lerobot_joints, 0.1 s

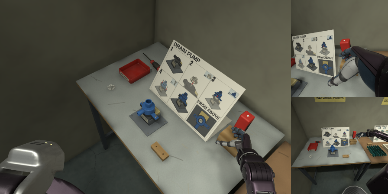R joints 53 67 -50 103 74 -38 71, 571 -232 201, 26 75 -60, 94 -35 -3, 76, tips 12 -5 104, 18 84 105, 3 84 105, -11 84 102, -23 81 89. Torso joints 680. Base. Camera 82 -195 891, 54 35 -77, 55 -84 0
{"j1.pos": 53.3, "j2.pos": 67.4, "j3.pos": -50.2, "j4.pos": 102.6, "j5.pos": 74.3, "j6.pos": -37.9, "j7.pos": 71.1, "grip.pos": 95, "thumb_x.pos": 12.2, "thumb_y.pos": -4.8, "thumb_z.pos": 104.3, "index_x.pos": 17.8, "index_y.pos": 84.1, "index_z.pos": 105.0, "middle_x.pos": 3.1, "middle_y.pos": 84.1, "middle_z.pos": 105.3, "ring_x.pos": -10.9, "ring_y.pos": 83.9, "ring_z.pos": 101.8, "little_x.pos": -22.8, "little_y.pos": 81.1, "little_z.pos": 89.2, "t1.pos": 680.3, "forward.pos": 0.0, "left.pos": 0.0, "turn_left.pos": 0.0}

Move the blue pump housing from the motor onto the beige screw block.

{"j1.pos": 53.7, "j2.pos": 60.6, "j3.pos": -50.7, "j4.pos": 108.7, "j5.pos": 58.7, "j6.pos": -43.4, "j7.pos": 85.9, "grip.pos": 95, "thumb_x.pos": 12.3, "thumb_y.pos": -4.8, "thumb_z.pos": 104.2, "index_x.pos": 17.8, "index_y.pos": 84.7, "index_z.pos": 105.1, "middle_x.pos": 2.4, "middle_y.pos": 84.9, "middle_z.pos": 104.9, "ring_x.pos": -11.2, "ring_y.pos": 84.0, "ring_z.pos": 102.4, "little_x.pos": -23.5, "little_y.pos": 84.0, "little_z.pos": 87.7, "t1.pos": 680.3, "forward.pos": 0.0, "left.pos": 0.2, "turn_left.pos": 0.0}
